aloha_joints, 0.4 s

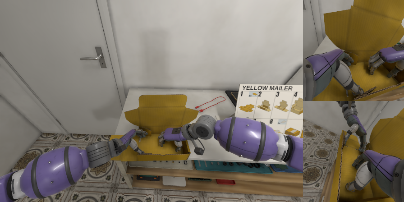R joints 85 44 -89 101 76 -39 -18, 447 -60 777, -3 1 -100, 33 95 0, 58, tips 15 10 124, 21 84 126, 4 81 125, -12 83 122. L joints 48 51 -60 115 12 -31 96, 445 61 795, 6 -69 -72, -100 -9 0, 88, tips 15 6 124, 21 -100 125, 4 -94 126, -12 -95 122. Torso joints 425. Base. Camera 170 6 1315, 75 6 -66, 8 -100 0
[0.832, 0.891, -1.051, 2.003, 0.217, -0.542, 1.679, 0.92, 0.015, 0.006, 0.124, 0.021, -0.100, 0.125, 0.004, -0.094, 0.126, -0.012, -0.095, 0.122, 1.482, 0.774, -1.549, 1.758, 1.331, -0.672, -0.315, 0.60, 0.015, 0.010, 0.124, 0.021, 0.084, 0.126, 0.004, 0.081, 0.125, -0.012, 0.083, 0.122, 0.425, 0.000, 0.000, 0.000]

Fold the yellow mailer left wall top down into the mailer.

[0.838, 0.860, -1.053, 1.996, 0.213, -0.566, 1.673, 0.95, 0.016, -0.004, 0.125, 0.021, -0.105, 0.123, 0.004, -0.093, 0.125, -0.012, -0.098, 0.122, 1.471, 0.763, -1.556, 1.731, 1.342, -0.666, -0.338, 0.59, 0.013, 0.016, 0.124, 0.021, 0.083, 0.126, 0.004, 0.093, 0.128, -0.012, 0.083, 0.122, 0.425, 0.000, 0.000, 0.000]
